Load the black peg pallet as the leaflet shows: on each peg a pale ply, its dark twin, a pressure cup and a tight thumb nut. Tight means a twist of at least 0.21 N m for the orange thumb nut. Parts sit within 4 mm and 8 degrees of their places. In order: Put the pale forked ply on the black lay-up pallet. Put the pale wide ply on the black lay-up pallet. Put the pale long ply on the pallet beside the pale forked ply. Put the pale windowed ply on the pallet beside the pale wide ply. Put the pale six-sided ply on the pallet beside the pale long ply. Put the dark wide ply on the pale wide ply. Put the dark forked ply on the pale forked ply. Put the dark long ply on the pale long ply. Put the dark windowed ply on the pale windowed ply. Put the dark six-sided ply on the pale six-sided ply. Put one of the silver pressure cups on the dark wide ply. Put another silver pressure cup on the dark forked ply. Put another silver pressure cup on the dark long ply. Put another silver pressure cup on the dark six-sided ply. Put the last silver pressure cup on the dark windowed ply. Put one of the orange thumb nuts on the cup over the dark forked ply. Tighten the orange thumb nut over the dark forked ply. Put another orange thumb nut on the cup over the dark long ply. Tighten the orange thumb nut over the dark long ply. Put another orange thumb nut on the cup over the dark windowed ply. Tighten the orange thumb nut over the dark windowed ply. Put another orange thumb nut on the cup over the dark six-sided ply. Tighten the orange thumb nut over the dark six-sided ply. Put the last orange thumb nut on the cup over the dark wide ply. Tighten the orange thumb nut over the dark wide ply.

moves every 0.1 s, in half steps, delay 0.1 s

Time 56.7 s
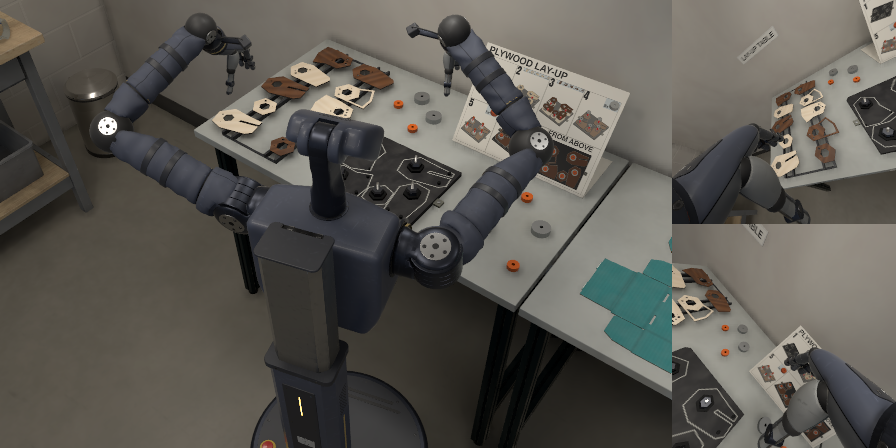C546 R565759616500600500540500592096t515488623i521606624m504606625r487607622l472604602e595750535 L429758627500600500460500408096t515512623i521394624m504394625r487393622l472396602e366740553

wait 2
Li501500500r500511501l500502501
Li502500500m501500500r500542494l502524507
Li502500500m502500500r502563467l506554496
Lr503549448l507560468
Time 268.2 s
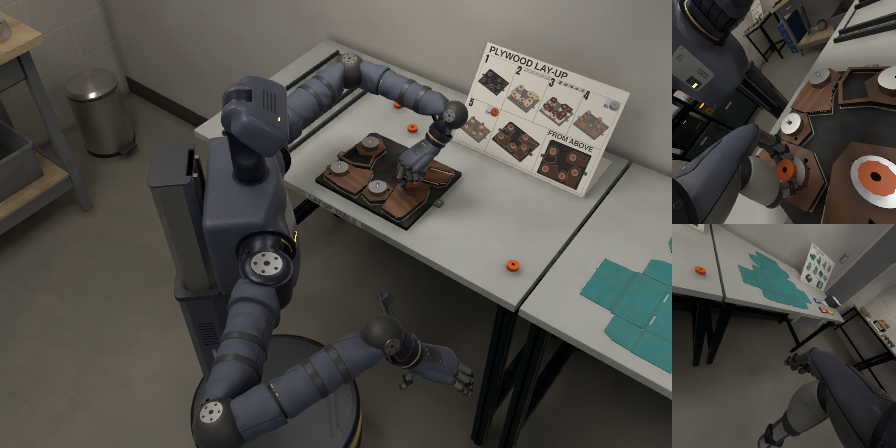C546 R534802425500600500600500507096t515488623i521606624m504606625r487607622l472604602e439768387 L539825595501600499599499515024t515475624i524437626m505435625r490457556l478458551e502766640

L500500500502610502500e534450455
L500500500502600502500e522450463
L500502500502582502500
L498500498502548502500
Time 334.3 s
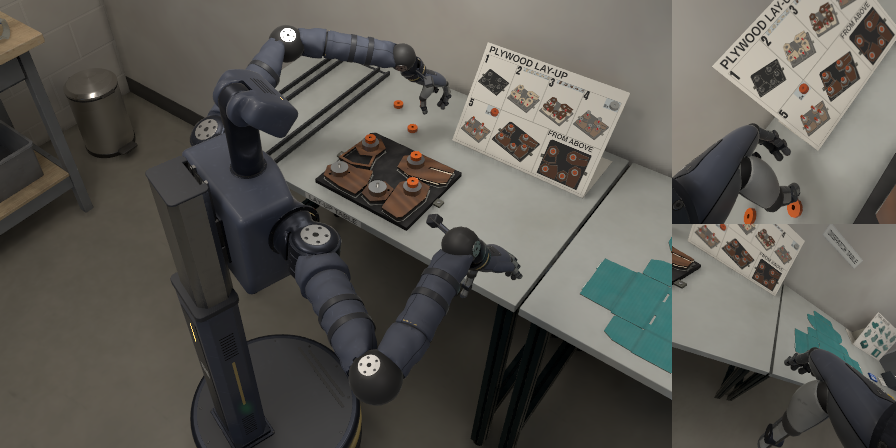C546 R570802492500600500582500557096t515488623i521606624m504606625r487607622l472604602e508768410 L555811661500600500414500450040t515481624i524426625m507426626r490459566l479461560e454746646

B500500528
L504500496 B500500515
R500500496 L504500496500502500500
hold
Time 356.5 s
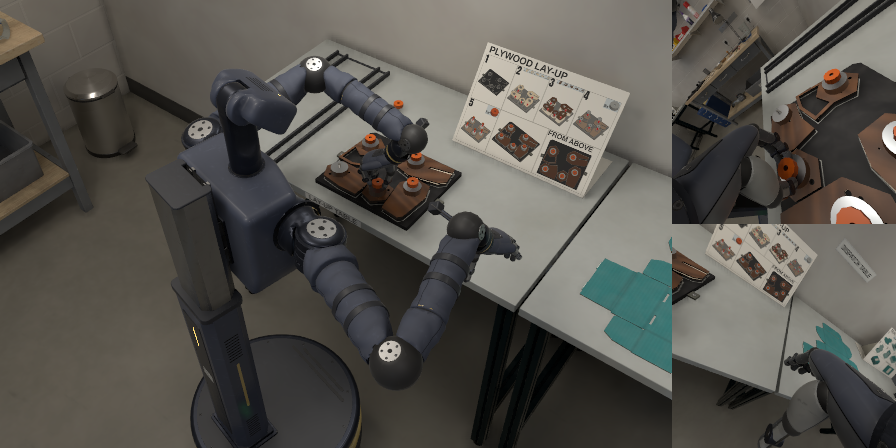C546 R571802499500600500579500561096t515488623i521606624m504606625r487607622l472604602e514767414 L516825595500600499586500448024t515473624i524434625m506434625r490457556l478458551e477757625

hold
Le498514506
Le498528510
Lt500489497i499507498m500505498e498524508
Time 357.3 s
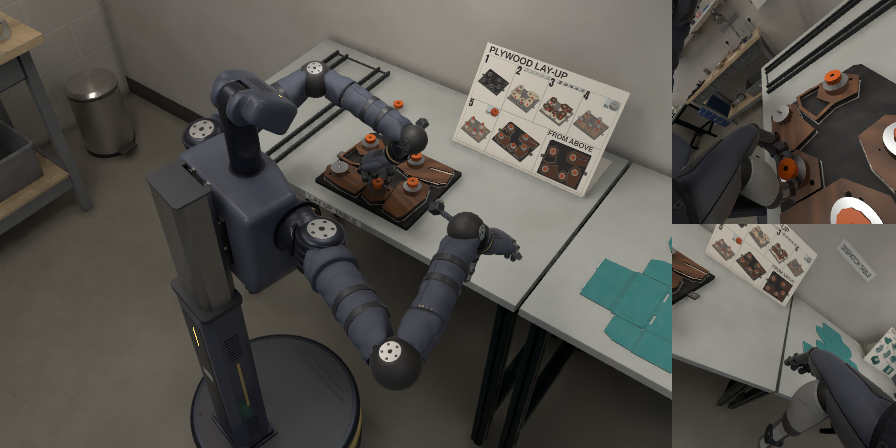C546 R571802499500600500579500561096t515488623i521606624m504606625r487607622l472604602e514768414 L516825595500600500588500452027t515475624i524433625m506433625r490457556l478458551e477762626

L500500500500434500500t500503500i500496500m500496500
L500500500500406500500t500503500
L498500502500392500500m500497500r500502502l500501502e472514537
L498500502500390498500i499499500r500501504l500501503
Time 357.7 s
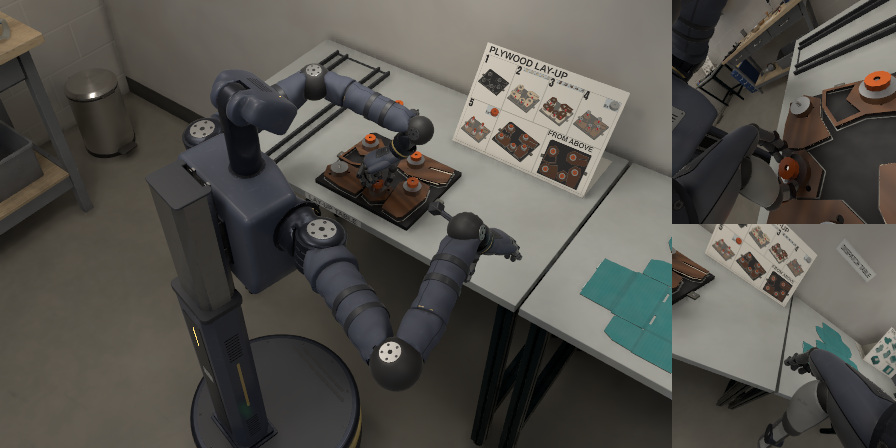C546 R571802499500600500579500561096t515488623i521606624m504606625r487607622l472604602e514768414 L516825594500600500600500506035t514478624i524428625m506429625r490457556l478458551e474766631

L500500500500390498500i499499500r500503504l501502506e450506554
L500500500498390500500m500499500r500501506l501501503
L500500500498388500500r500501503e429502563
L498500500500388500500r500500502l500500502
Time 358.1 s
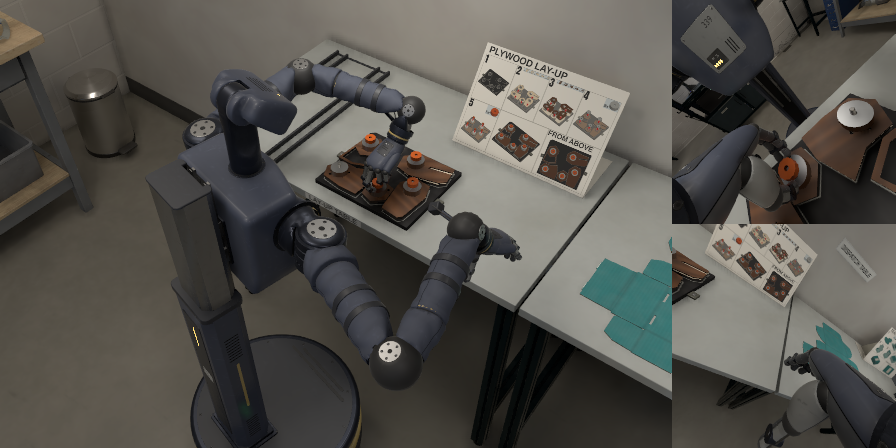C546 R571802499500600500579500561096t515488623i521606624m504606625r487607622l472604602e514767414 L516825594500600501561500579037t514479624i524427625m506427625r490460562l478460556e461767643

L498498502500390498500r500500502e416486556
L498500500500390498500e414472548
L500498500500394498500r500500502l500500502
L500498500498402496500r500500502e435448521
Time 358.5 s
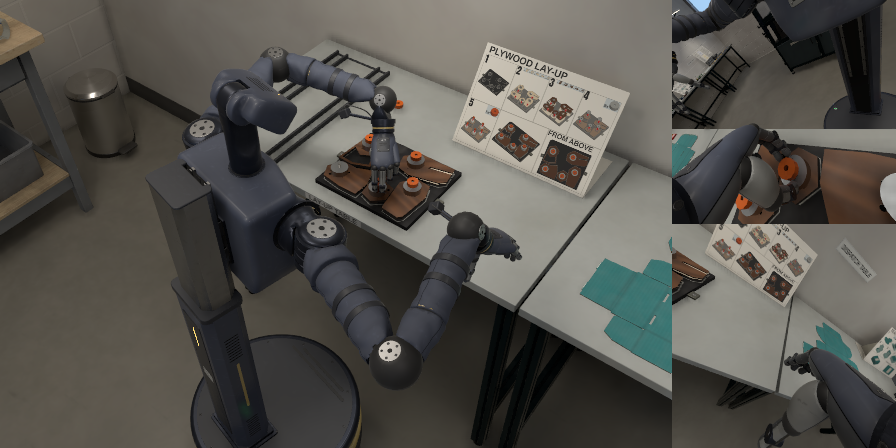C546 R571802499500600500579500561096t515488623i521606624m504606625r487607622l472604602e514767414 L516825595499600501491499600037t514479624i523427625m506427625r490460564l478460558e448764652

L500500498498416496500l501500501
L498498498500434498500l501501501
L498498498500446500500
L500500500500450500500
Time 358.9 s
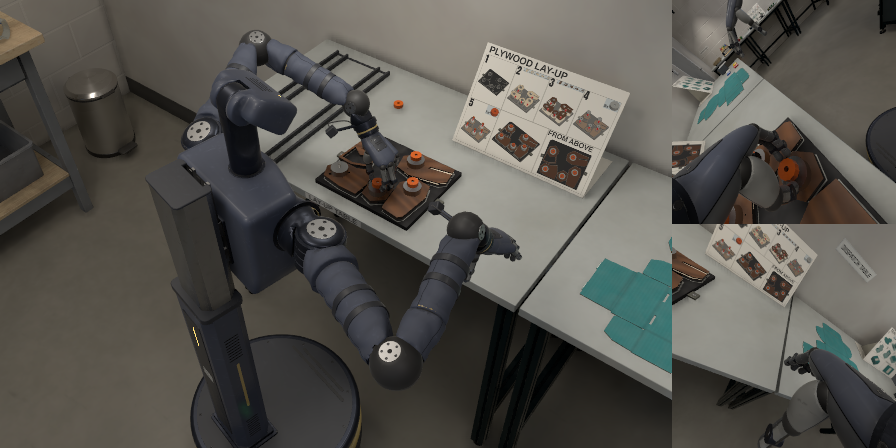C546 R571802499500600500579500561096t515488623i521606624m504606625r487607622l472604602e514768414 L516825595500600500429499571037t514479624i523427625m506427625r490460566l479461560e437748653

L500500500500450500500e507434472
L498500500500452500500e503464484
L498500498500452500500e500508504
L500500500500452500500e501540516
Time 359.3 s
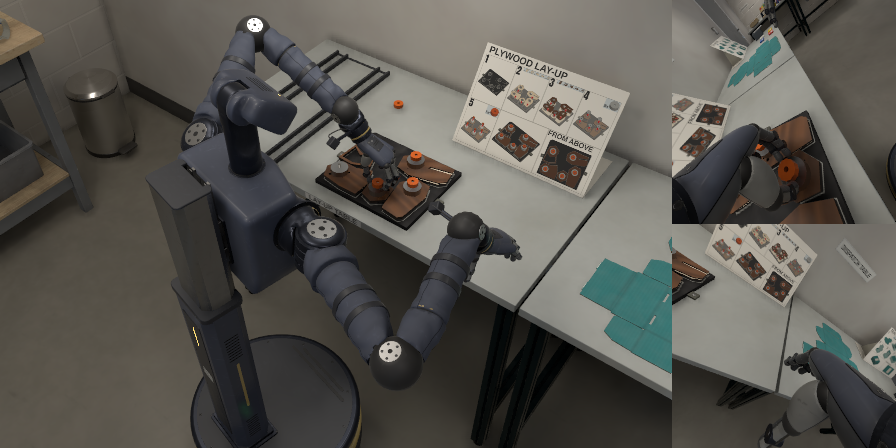C546 R571802498500600500579500561096t515488623i521606624m504606625r487607622l472604602e514767414 L516825594499600500409499541037t514479624i523427625m506427625r490460566l479461560e438741650

L502500502500452500500e505544516
L500500502500442500500
L500500500500424500500
L502500498502410500500
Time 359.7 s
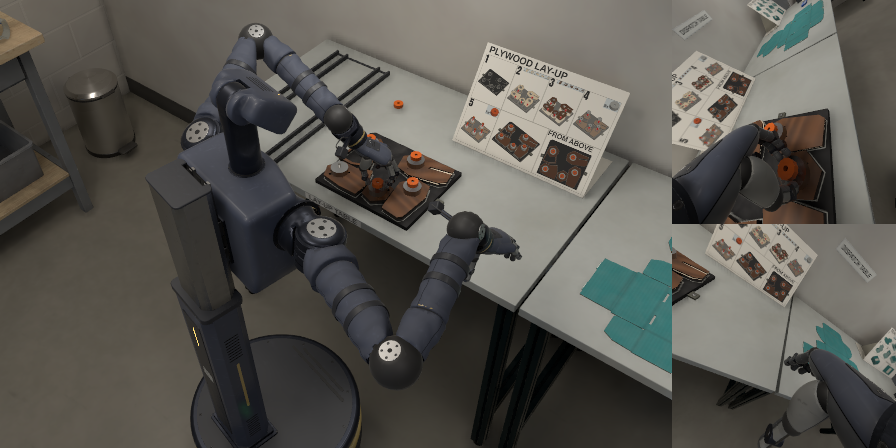C546 R571802499500600500579500561096t515488623i521606624m504606625r487607622l472604602e514767414 L516825595499600500400499499037t514479624i523427625m506427625r490460566l479461560e442748651

L502500500502400500500e580496457
L500500500500392500500e590490440
L500500500500388500500
L498500500502388502500e583508434
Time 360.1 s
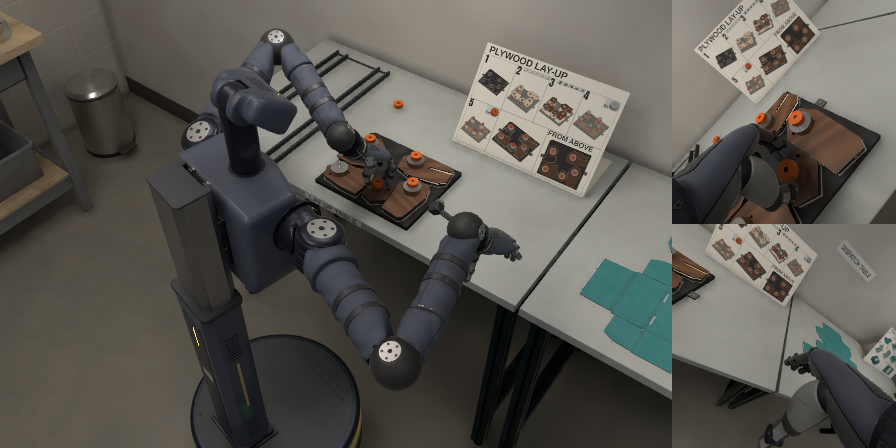C546 R571802499500600500579500561096t515488623i521606624m504606625r487607622l472604602e514768414 L516825595501600499430500429037t514479624i523427625m506427625r490460566l479461560e460748640

L498502500502390504500
L498502498500392502500e558520447
L498502498500404502500e542498450
L498500498500424502500e528478455
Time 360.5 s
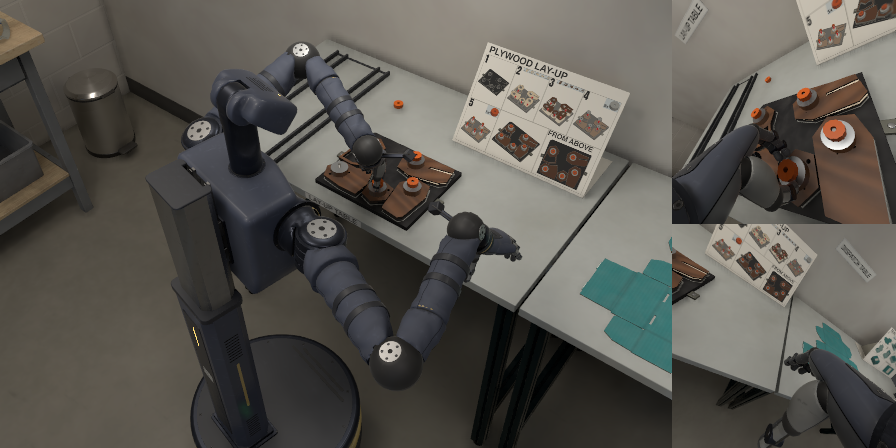C546 R571802499500600500579500561096t515488623i521606624m504606625r487607622l472604602e514768414 L516825595501600500504500400037t514479624i523427625m506427625r490460566l479461560e473750628

L498498498500458502500
hold
hold
L500500502500500500500
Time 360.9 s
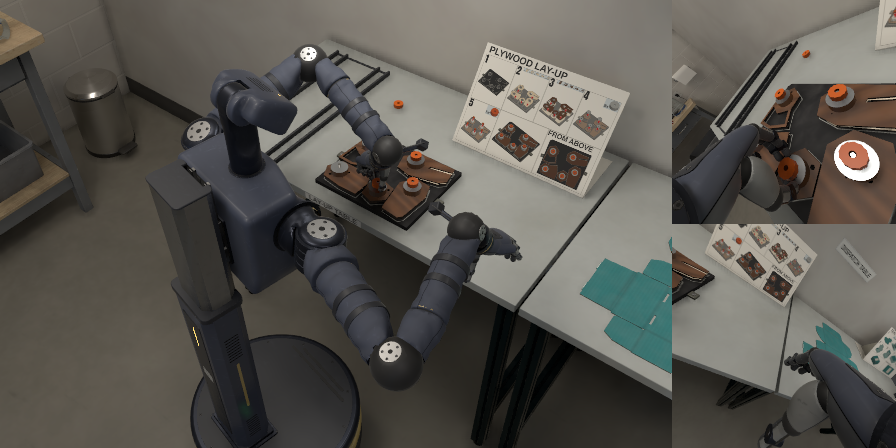C546 R571802499500600500579500561096t515488623i521606624m504606625r487607622l472604602e514767414 L516825595500600500531500405037t514479624i523427625m506427625r490460566l479461560e474749625

Lt501496500i500504500m500505500
L500500500
L500502502500502500500i500504500m500505500
L500502502500504500500t500497500i500504500m500505500
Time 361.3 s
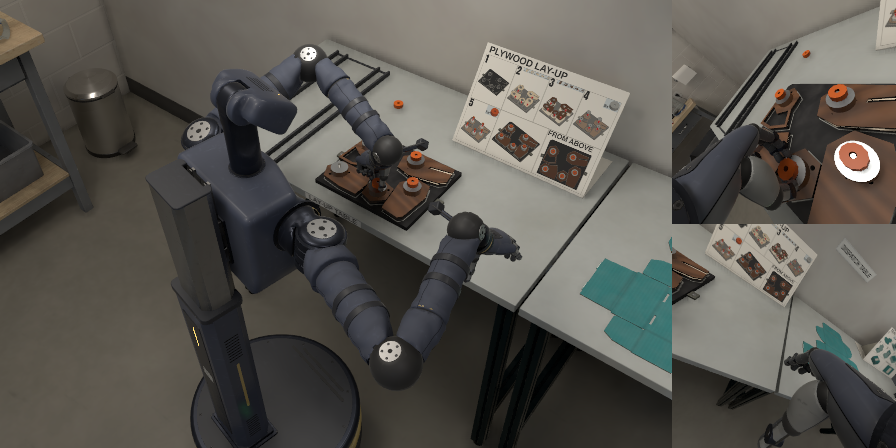C546 R571802499500600500579500561096t515488623i521606624m504606625r487607622l472604602e514767414 L516825595500600500530500405030t515476624i523431625m506431625r490460566l479461560e474749625

L500500502500506500500t500502500i500504500m500505500
L500500500500510500500i500504500m500499500
L500500500500516500500i500505500m500499500
L500500500500532500500t500499500i500501500m500502500e490486506
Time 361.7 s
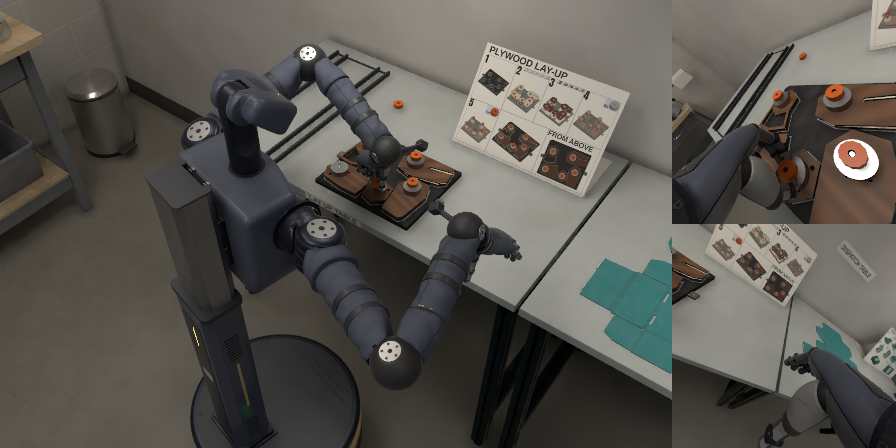C546 R571802499500600500579500561096t515488623i521606624m504606625r487607622l472604602e514767414 L516825595500600500524500403029t515477624i524435626m506433625r490460566l479461560e474748626

L500500498500550500500t501492499i499503499m500505499r500500499l500500499
L500500498498576500500t501490498i499504498m500506498r500500497l501500497
L500500500498598500500t500492499e452478542
L500500500500608498500t499492498i500506498m500505498r500500497l501499497
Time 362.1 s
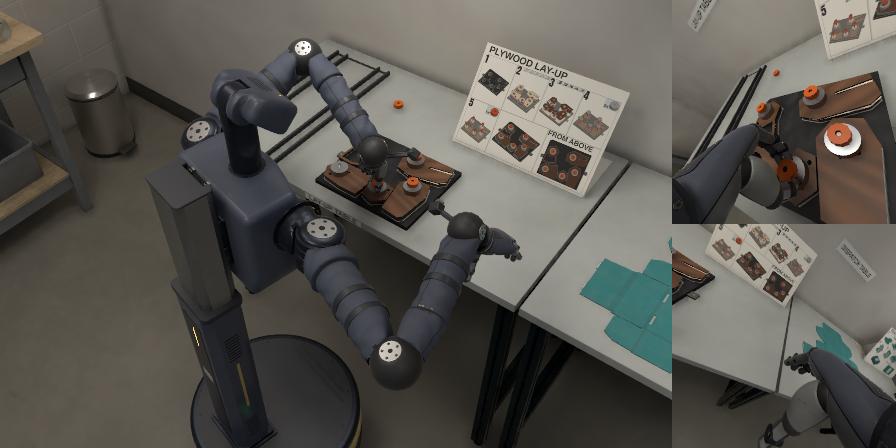C546 R571802499500600500579500561096t515488623i521606624m504606625r487607622l472604602e514767414 L516825595499600499477499403026t516475624i523435625m506435625r490460564l479461558e467744632

L500498500500608498500t499490498m500505498r500500497e427488561
L500498500500608500500t499488497i499506498m500506498l500500498
L498498500500608500500t500486497i499507499m500507498r500500497l500500498e414504560
L498500500500604500500t500484496i499507498m500507497l500500498
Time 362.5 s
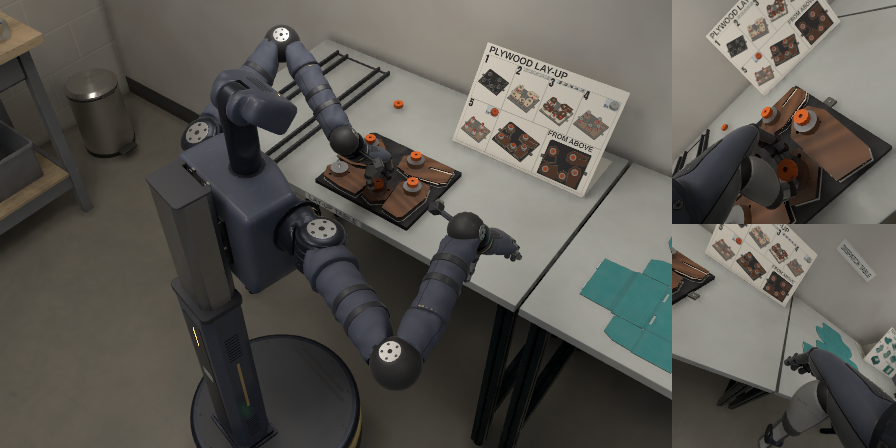C546 R571802499500600500579500561096t515488623i521606624m504606625r487607622l472604602e514768414 L516825595499600500413499451025t516475624i524436625m506435625r490460561l479460555e450743645

L498500500498598498500i499508498m500508497r500499497l500499498e430500537
L500500502498580500500l500499498
L500500502498558500500r500499498l500499498e476474499
L500500500498548500500
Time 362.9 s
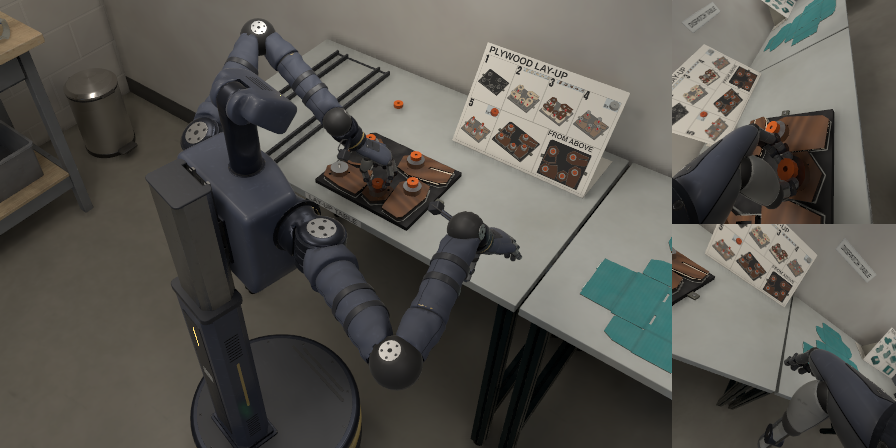C546 R571802499500600500579500561096t515488623i521606624m504606625r487607622l472604602e514767414 L516825595499600501401499512024t516474624i524435625m506435625r490459558l478459553e440742649

R500500500 L498500502500546500500
L500498502500546500500t499488497i499506498m500507497r500499499l500499499e494504504
L502498502500548500500t499490498m500506498e491546524
L502500502498548500500t499488497m500507497r500498499e488580537
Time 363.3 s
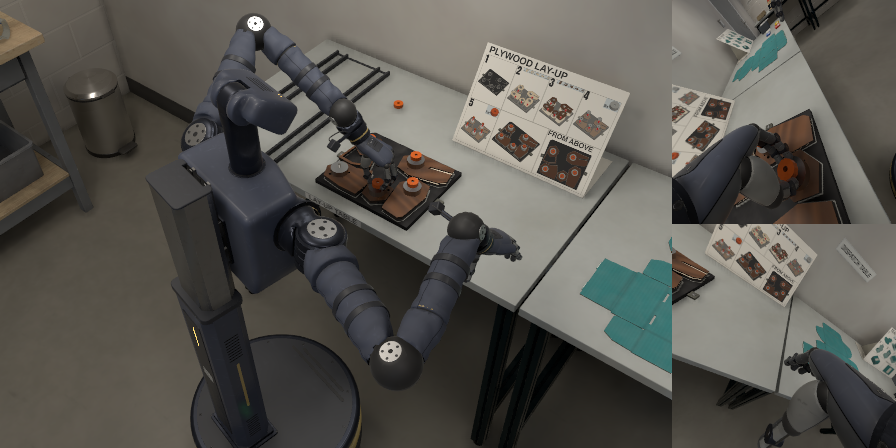C546 R571802499500600500579500561096t515488623i521606624m504606625r487607622l472604602e514767414 L516825595500600501411499546024t516475624i524435625m506435625r490459557l478459551e439739648

L500500502498548500500t499486496i498507498e489592534
L500498502500552500500t499485496m500507497e499590524
L500498502500568500500e515602513
L500500502500588502500i499508498r499500500e536596498
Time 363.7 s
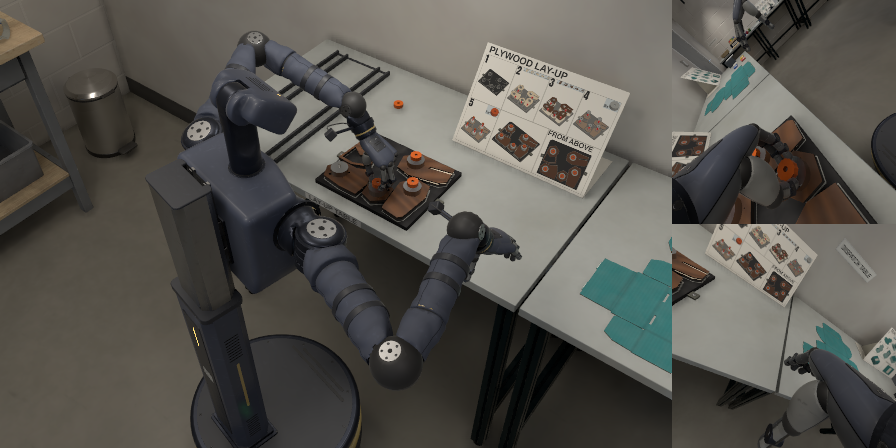C546 R571802499500600500579500561096t515488623i521606624m504606625r487607622l472604602e514767414 L516825595500600501440500580025t516474624i524435625m507435625r490457556l478458551e438763656

R500500500 L500500502500600502500
L502500502500606500500
L500500500500610500500e584518454
L500500500500610502500
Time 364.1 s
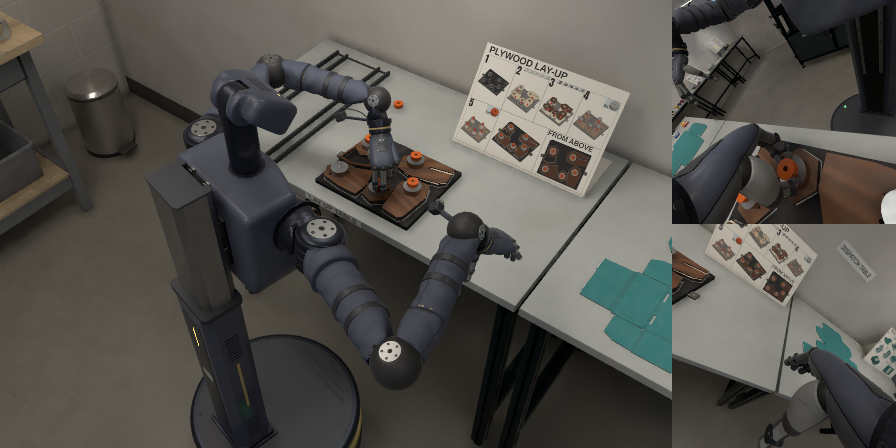C546 R571802499500600500579500561096t515488623i521606624m504606625r487607622l472604602e514768414 L516825595501600500512500599024t516474624i524435625m507435625r490457556l478458551e453773649

Re500500500 L500500502502610502500e585488438
L500498502502610502500
L500498500502610502500e565478437
L502500500502610502500e559456435
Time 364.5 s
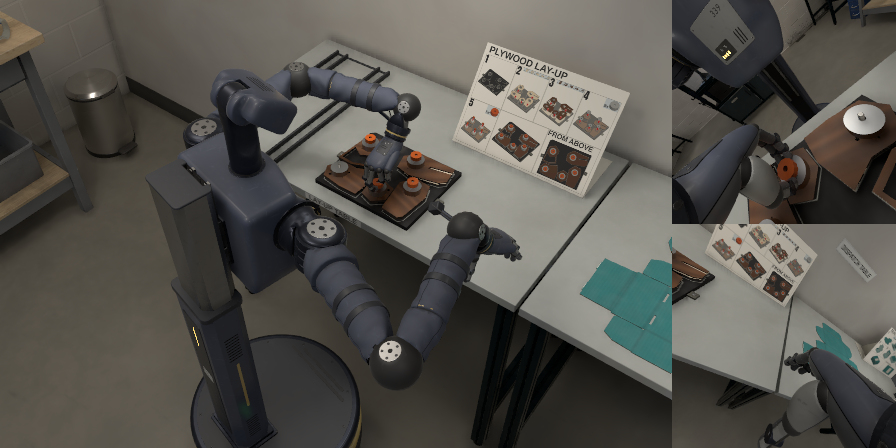C546 R571802499500600500579500561096t515488623i521606624m504606625r487607622l472604602e514768414 L516825595501600499582500558024t516474624i524435625m507435625r490457556l478458551e469770637

L500498500502610500500e544444444
L500498500502610500500e532458455
L500498500504600500500e521472467
L500498500504586500500e513458471
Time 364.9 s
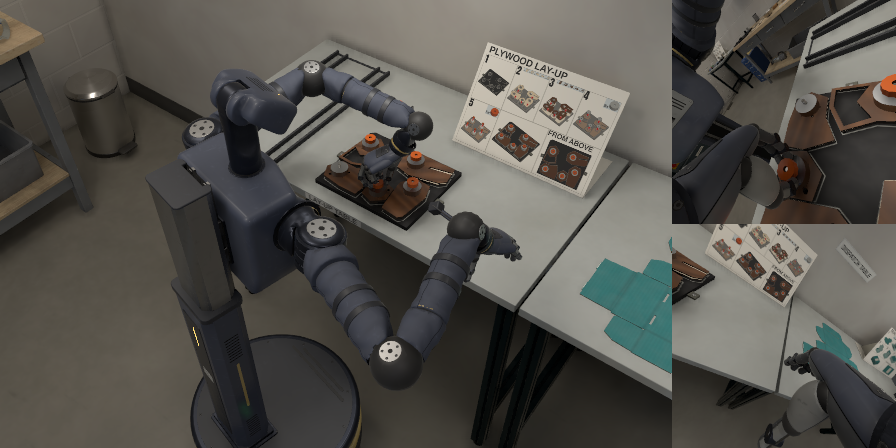C546 R571802499500600500579500561096t515488623i521606624m504606625r487607622l472604602e514768414 L516825595501600499598499479024t516474624i524435625m507435625r490457556l478458551e476761627

L500498500502556502500
L500498500502522502500t498487497
Lt498491498i499505498m499506498
hold
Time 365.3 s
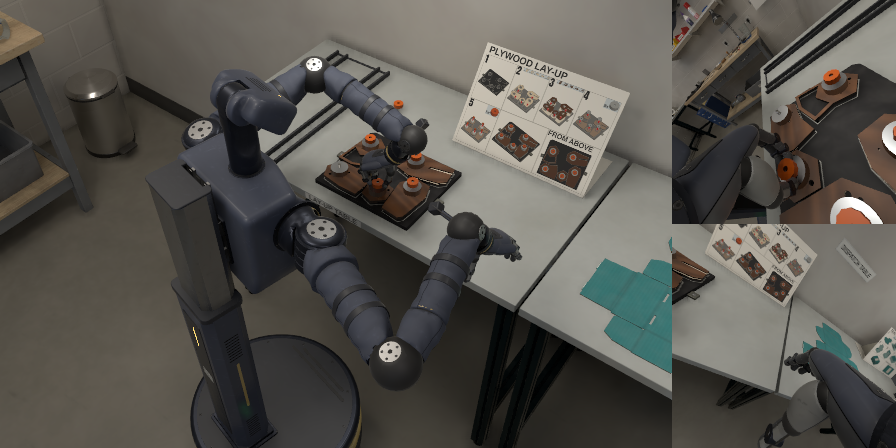C546 R571802499500600500579500561096t515488623i521606624m504606625r487607622l472604602e514768414 L516825595500600500586500448025t516474624i524435625m507435625r490457556l478458551e477757625

Li499505499
hold
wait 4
Le498512506
Le498528510
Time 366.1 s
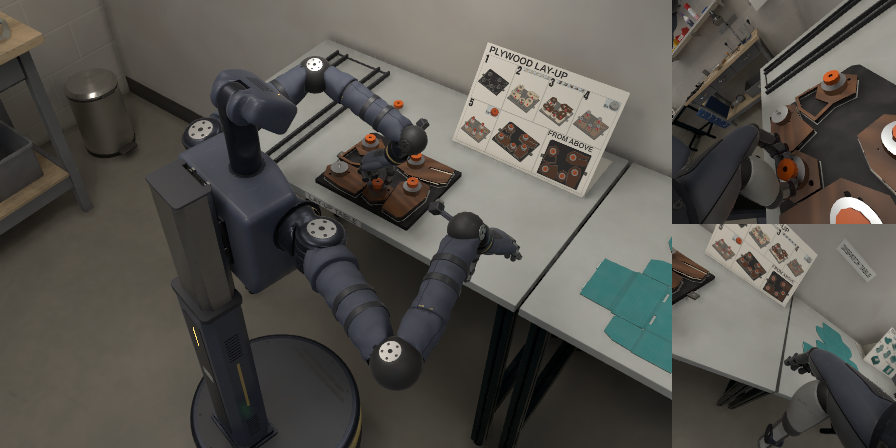C546 R571802499500600500579500561096t515488623i521606624m504606625r487607622l472604602e514768414 L516825595500600500586500448025t515475624i524435625m506435625r490457556l478458551e477758625

L498498500t499493499i499504499m500504499e498530510
L498498500500498500500t500498500i500501500m500501500
L500498498500492500500t500501500i500499500m500499500
L500498498500478500500t500502500i500497500m500497500
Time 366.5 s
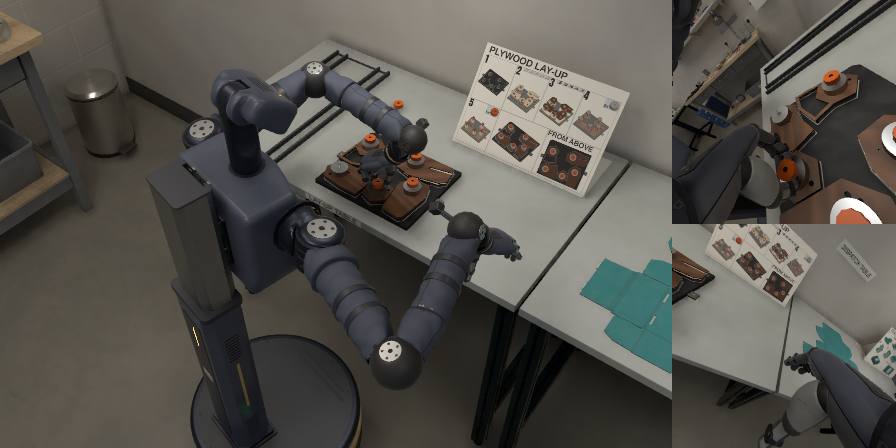C546 R571802499500600500579500561096t515488623i521606624m504606625r487607622l472604602e514768414 L516825595500600500586500450027t515476624i524435626m506434626r490457556l478458551e477762627

L498498498500460500500t500503500i500496500m500497500
L500500500500430498500t500504500i500495500m500495500
L500500502500402498500t500502500i500495500r500501502l500501501e483512525
L498500502500390500500m500497500r500502506l501502505
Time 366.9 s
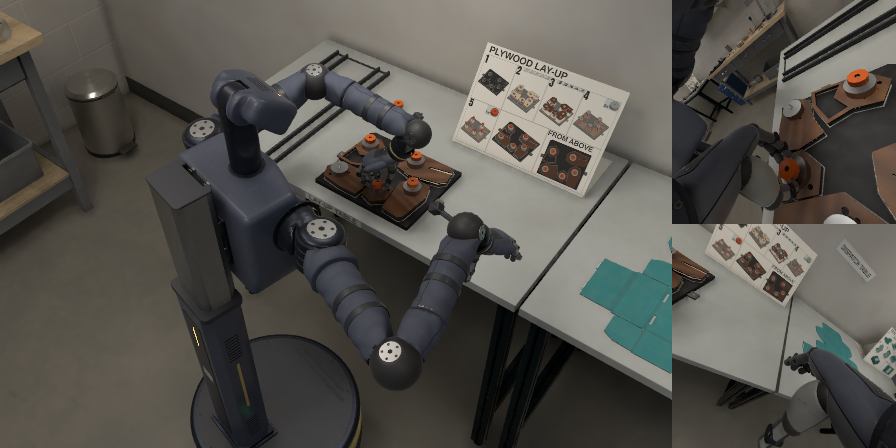C546 R571802499500600500579500561096t515488623i521606624m504606625r487607622l472604602e514768414 L516825595501600500599499489035t515479624i524429626m506429626r490457556l478458551e475765630

L498500500500390500500r500501505l501502504e462510546
L500500500498390500500l501501506
L500500500498390500500r501502503e437506561
L498500500498388500500r501502504l500501504
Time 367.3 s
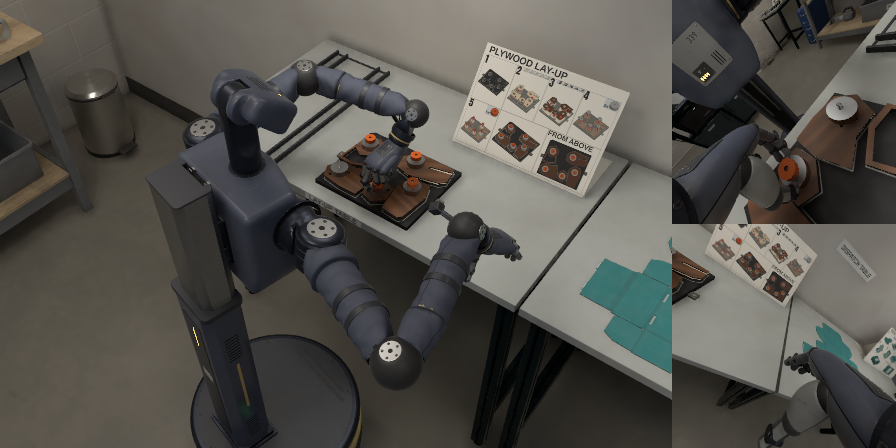C546 R571802499500600500579500561096t515488623i521606624m504606625r487607622l472604602e514767414 L516825595500600501581499559038t515480624i524427626m506427626r490459561l478460556e468767637

L498500502500388498500r500501503l500500502e417490562
L500500502500390498500l500500501
L500498500498392498500r500499501e416474546
L498498498498396498500
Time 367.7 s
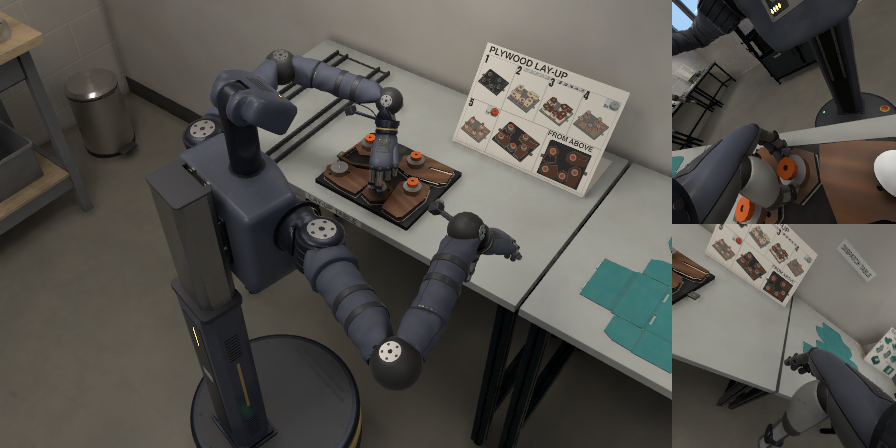C546 R571802499500600500579500561096t515488623i521606624m504606625r487607622l472604602e514768414 L516825595499600501508499600038t515480624i524427626m506427626r490461565l478461560e451766650

L498498500500402498500e437442519
L498500500500418498500
L500498498500438498500
L500500498500448498500
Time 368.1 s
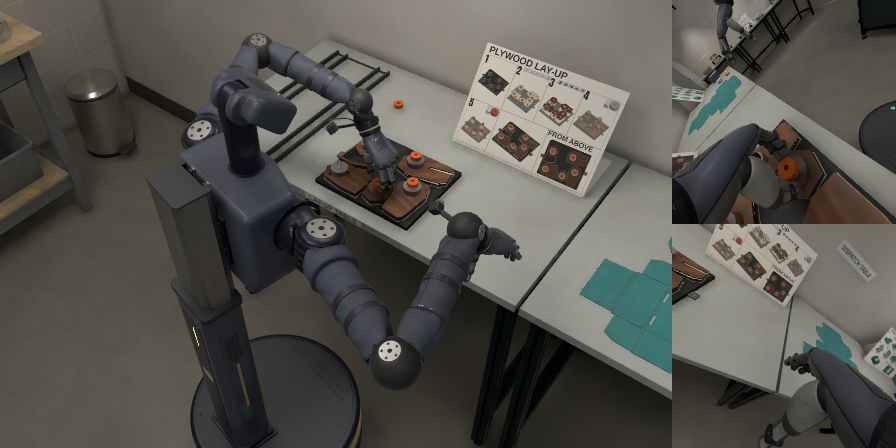C546 R571802499500600500579500561096t515488623i521606624m504606625r487607622l472604602e514768414 L516825595499600500435499576038t515480624i524427626m506427626r490460566l478461560e438751653

L500500500500448500500
L498500500500450500500e505442476
L498500498500452500500e502478490
L498500498500452500500e498518508
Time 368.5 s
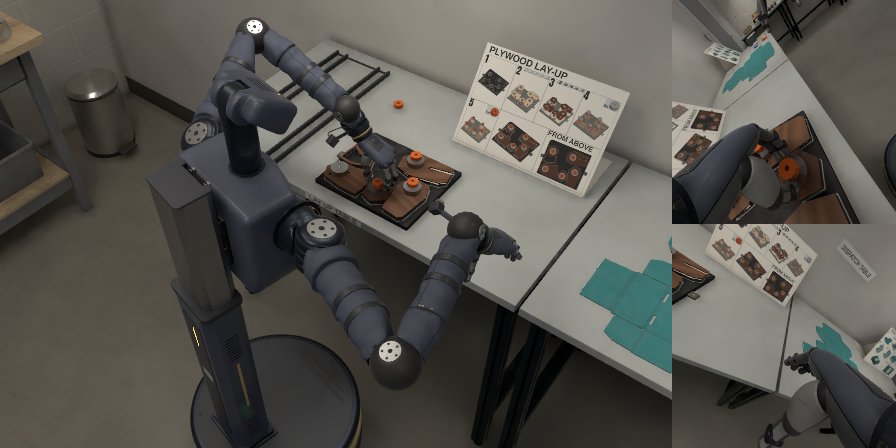C546 R571802499500600500579500561096t515488623i521606624m504606625r487607622l472604602e514768414 L516825595500600500412499547038t515480624i524427626m506427626r490460566l478461560e438741650

L500500502500452500500e499542518
L502500502500450500500e509544514
L502500502500436500500
L502498500500420500500
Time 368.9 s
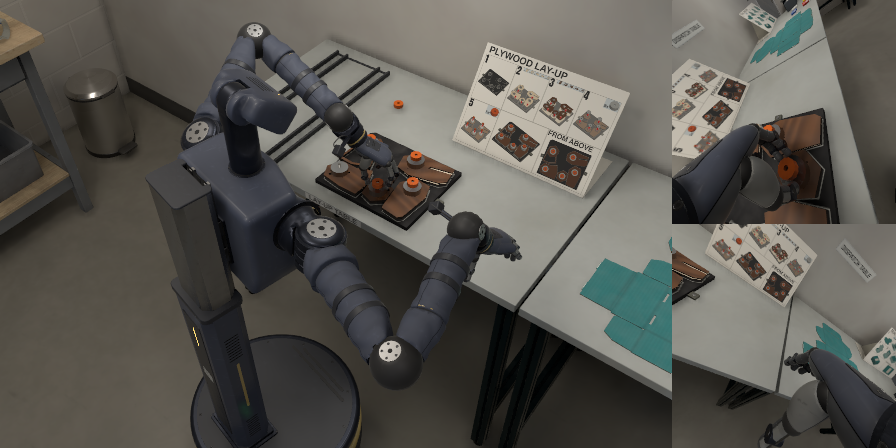C546 R571802499500600500579500561096t515488623i521606624m504606625r487607622l472604602e514768414 L516825595499600500400499510038t515480624i524427626m506427626r490460566l478461560e440749652

L500498498500406500500e567498467
L500500498500396500500e586490448
L500500500502390500500
L500502500502388502500e589502436
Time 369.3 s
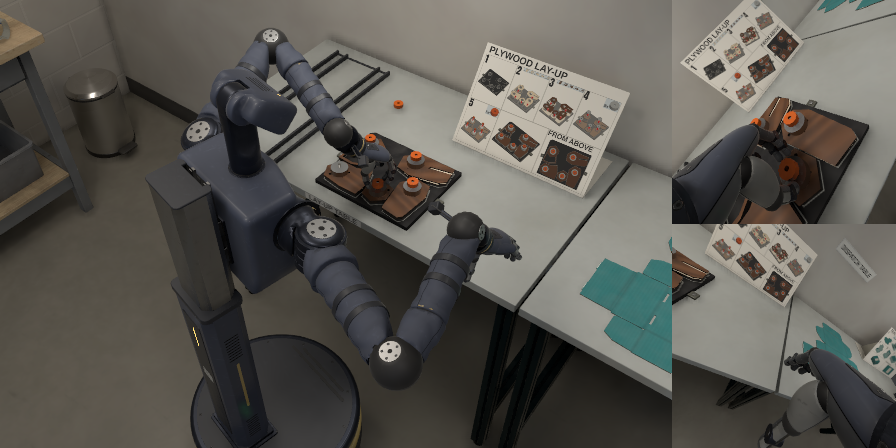C546 R571802499500600500579500561096t515488623i521606624m504606625r487607622l472604602e514768414 L516825595500600499420500440038t515480624i524427626m506427626r490460566l478461560e456749643

L500502500500390502500
L498502498500390502500e568516441
L496502498500394504500e556512446
L498500498500408504500e540492450
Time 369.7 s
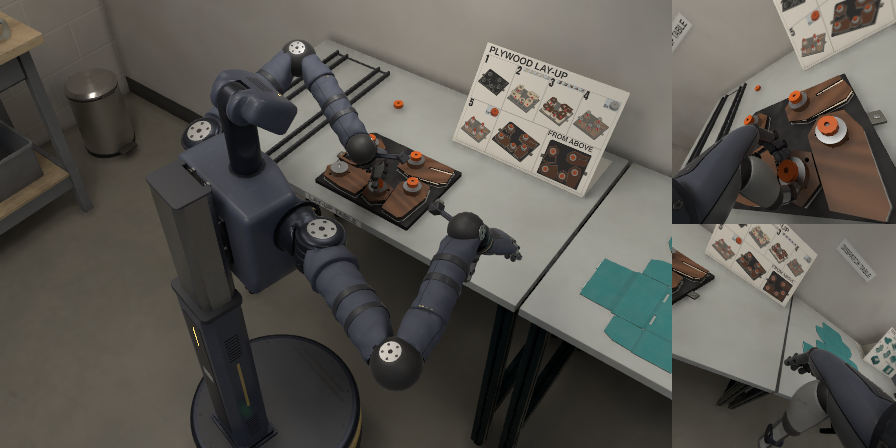C546 R571802499500600500579500561096t515488623i521606624m504606625r487607622l472604602e514767414 L516825595501600499491499400038t515480624i524427626m506427626r490460566l478461560e471752631

L500500498500434502500e524480459
L498498500502468500500
hold
hold
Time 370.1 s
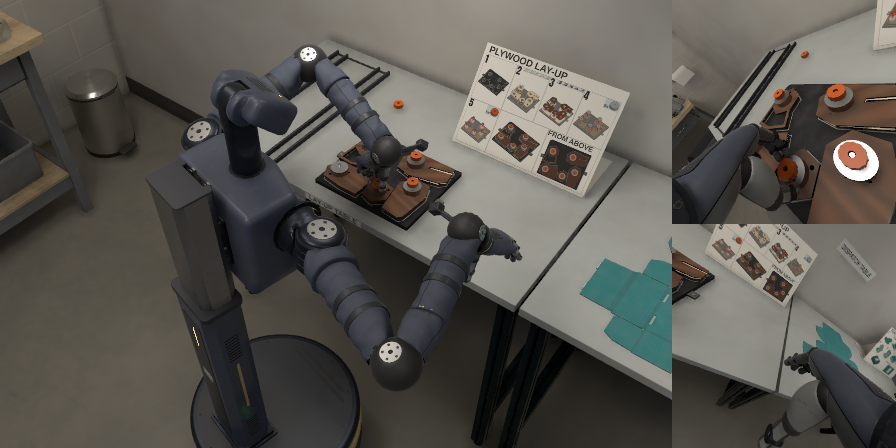C546 R571802498500600500579500561096t515488623i521606624m504606625r487607622l472604602e514768414 L516825595501600500531500405038t515480624i524427626m506427626r490460566l478461560e474749626

L500502500
hold
hold
L500502500
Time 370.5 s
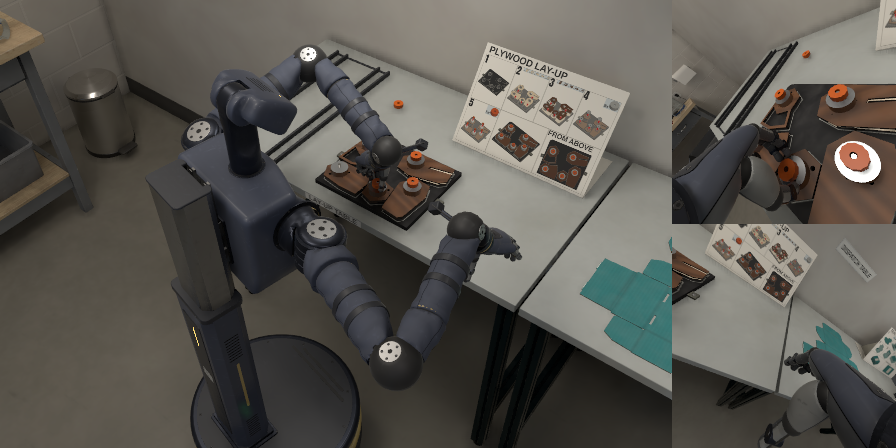C546 R571802499500600500579500561096t515488623i521606624m504606625r487607622l472604602e514768414 L516825595500600500530500405038t515480624i524427626m506427626r490460566l478461560e474749625

hold
hold
hold
Lt500495500i500506500m501506500
L498498500498502500500
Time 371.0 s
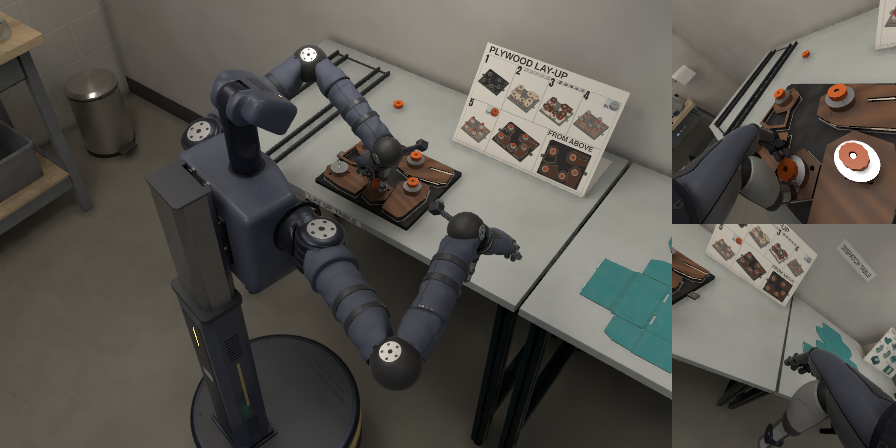C546 R571802499500600500579500561096t515488623i521606624m504606625r487607622l472604602e514768414 L516825595500600500530500405038t515480624i524427626m506427626r490460566l478461560e474749625

L498498500498504500500t500495500i500506500m500506500
L498500502500506500500t500496500i500506500m500506500
L500500502500508500500t500501500i500506500m500501500
L500500500500514500500t500494499i499503499m500503499
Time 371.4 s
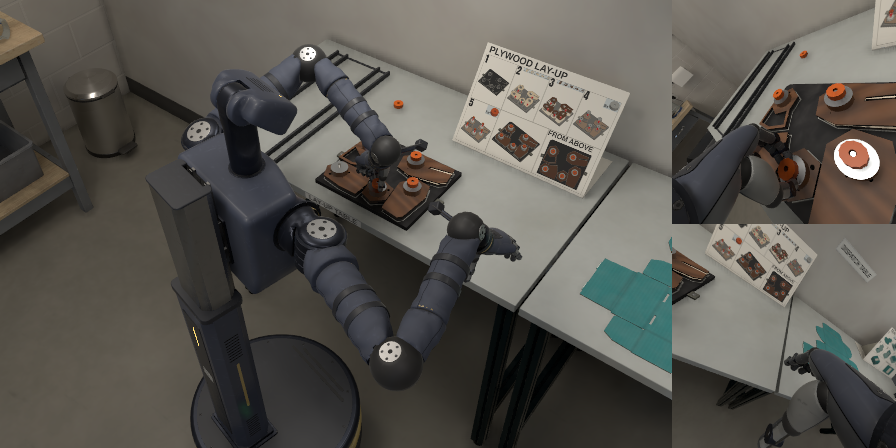C546 R571802499500600500579500561096t515488623i521606624m504606625r487607622l472604602e514768414 L516825595500600500528500404027t515476625i524434626m506434626r490460566l478461560e474749626

L500500500500530500500t501482495i498507497m499508496r500500498l501500498
L500500500500548500500t502472490i498512495m499513494r500500497
L500500502500574500500t502470489i498514495m499514494l501500497e471478525
L500500502500598500500i498515495r500500497
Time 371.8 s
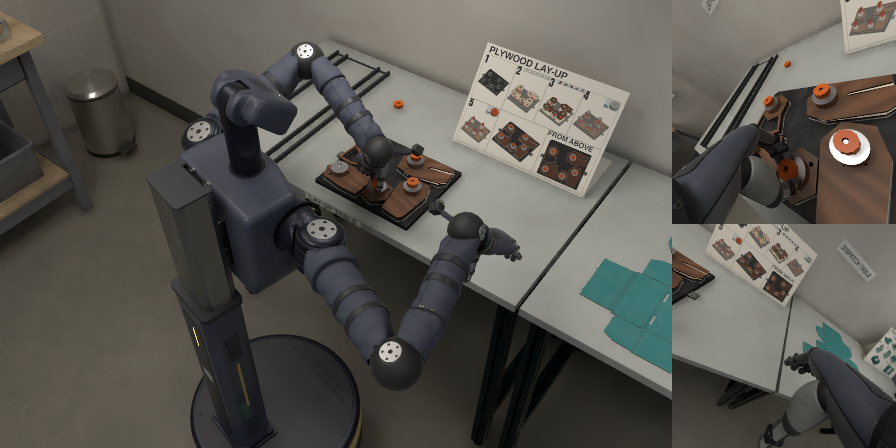C546 R571802499500600500579500561096t515488623i521606624m504606625r487607622l472604602e514768414 L516825595500600499505500400024t516474624i524435625m506435625r491460564l479461558e472748628

L500498502500608500500r500500497l500500498e440480553
L502498502500610500500l500500498
L502500502500610498500r499500497l500500498e417496564
L502500502500610498500
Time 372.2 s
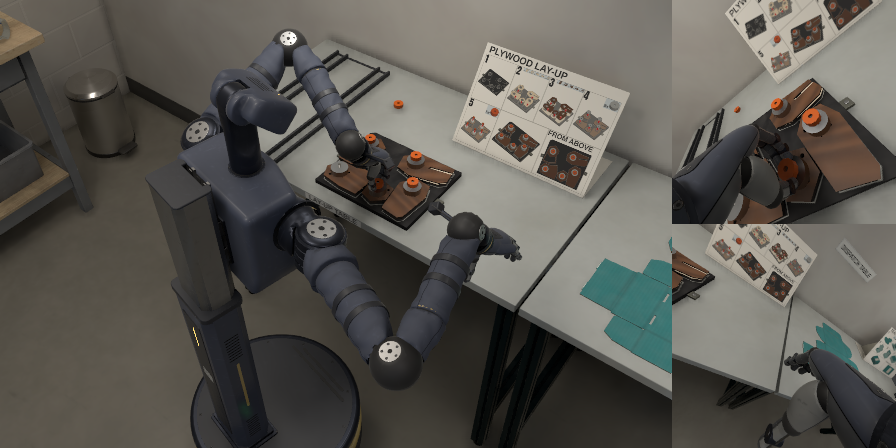C546 R571802499500600500579500561096t515488623i521606624m504606625r487607622l472604602e514768414 L516825595499600500425499433023t515474624i524436625m505436625r491460560l479461555e455744642

L502498502500606500500i498514496r500499497l500499498e416504552
L502498502498598500500
L502500500498582498500e451488518
L502500500498562498500r499499499l500499498e476472499
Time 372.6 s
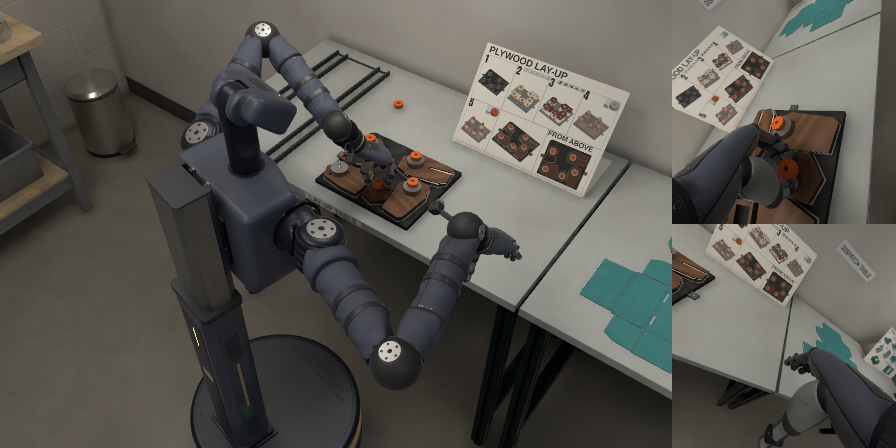C546 R571802499500600500579500561096t515488623i521606624m504606625r487607622l472604602e514768414 L516825595499600501400499497023t515474624i525436625m505436625r490459557l479460553e442744649

L502500500498552500500
L502500500500548500500
L502498500500548498500i497514495r500498499e492518510
L504498500500550500500e491556526
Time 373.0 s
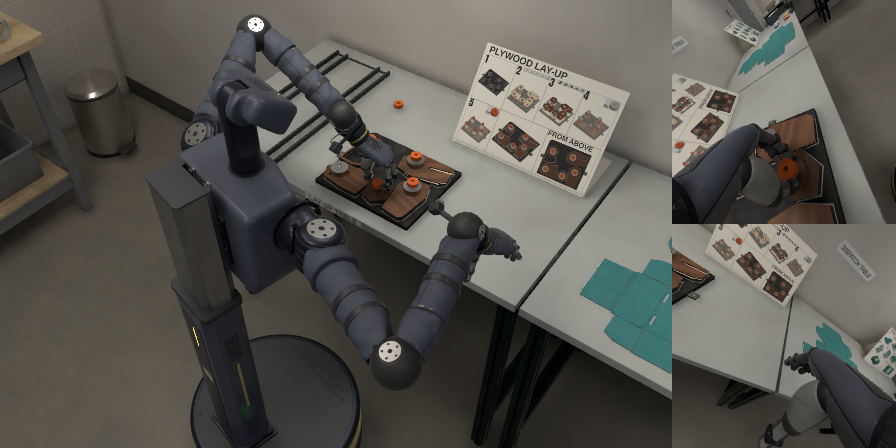C546 R571802499500600500579500561096t515488623i521606624m504606625r487607622l472604602e514767414 L516825595499600501408499539023t515474624i525436625m505436625r490459557l478459551e439739648

L502498500498552500500
L502498500498554500500
L502498500500556500500
L502500500500570500500e522560505
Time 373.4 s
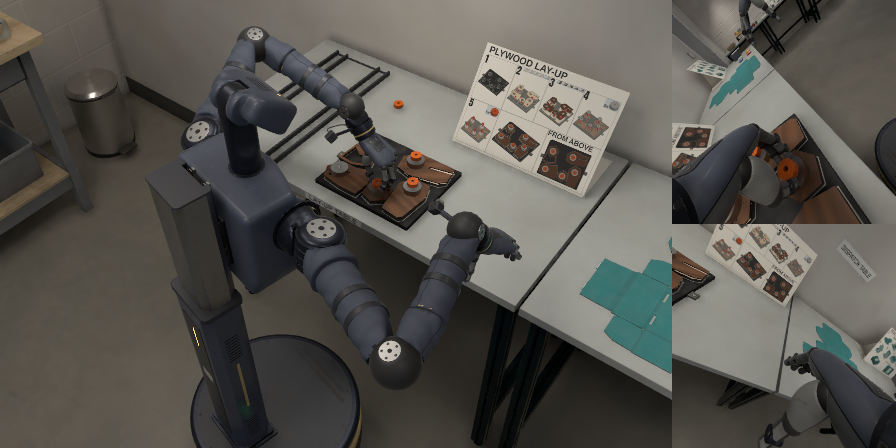C546 R571802499500600500579500561096t515488623i521606624m504606625r487607622l472604602e514768414 L516825595500600501434499575023t516474624i524436625m505436625r490457556l478459551e438756654

L502500500500584500500
L502500500500596500500t500471490
L502500498500606500500e573534467
L500500498500610500500
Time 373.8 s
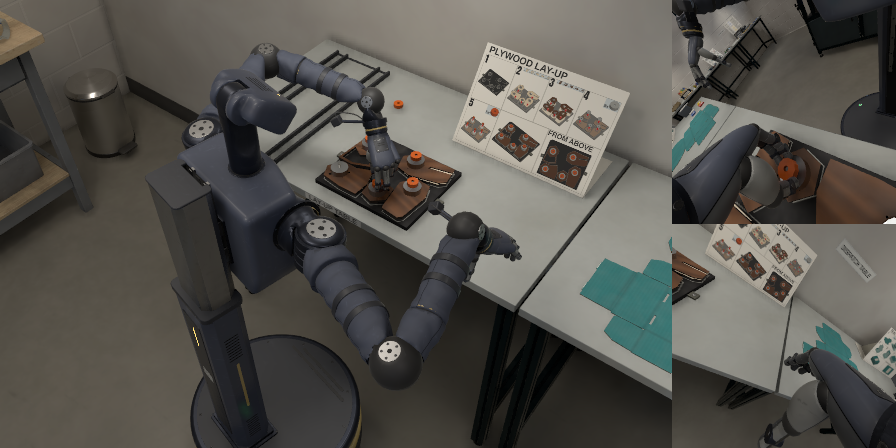C546 R571802499500600500579500561096t515488623i521606624m504606625r487607622l472604602e514768414 L516825595500600501484499599023t516474624i524435625m505436625r490457556l478459551e446765653

L500500498500612502500e586514444
L500500498500606502500
L498500498502598502500t496471489i498516494m501512495e564498445
L498498500502580502500
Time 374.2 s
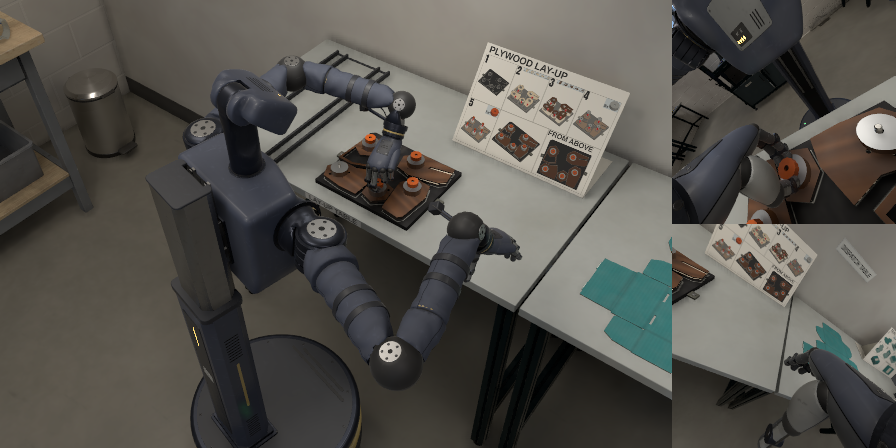C546 R571802499500600500579500561096t515488623i521606624m504606625r487607622l472604602e514768414 L516825594501600499567500574023t520474624i523434626m505437625r490457556l478459551e466768639

L496498502502560502500t494471489m501509496
L496498502502538500500
L496498504t492472489
R498498502
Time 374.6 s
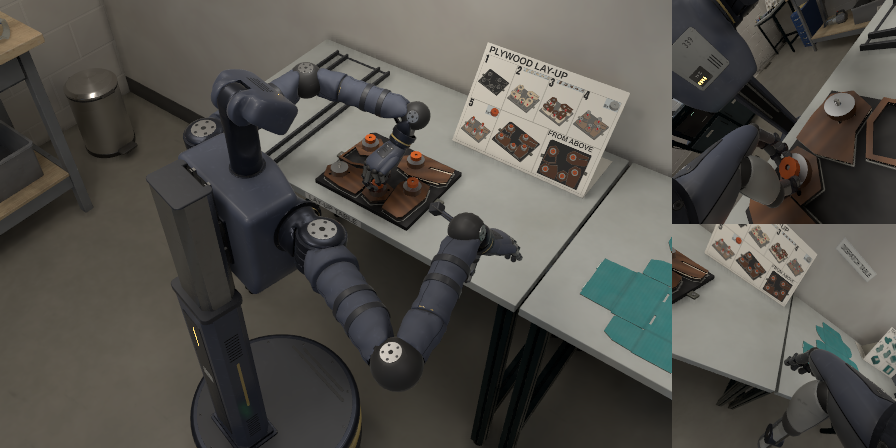C546 R571802498500600500579500561096t515488623i521606624m504606625r487607622l472604602e514768414 L516825594501600500590499543022t520473624i524434625m506438624r490457556l478459551e471768635

hold
hold
L496498504500516500500t491472489
L496498504500534500500e515490483
L496498504502542500500
